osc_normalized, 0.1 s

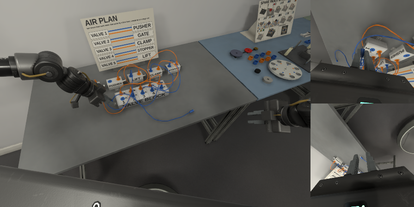R 471 -345 171, 41 28 -86, -89 -6 -45, 22. L 506 288 124, 26 -37 -89, 81 58 -1, 11. Base. Camera 123 10 674, 59 8 -81, 14 -99 0

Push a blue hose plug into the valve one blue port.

[0.000, 0.000, 0.000, 0.000, 0.000, 0.000, 0.59, 0.120, -0.028, -0.041, -0.142, -0.114, 0.026, 0.99, 0.000, 0.000, 0.000]
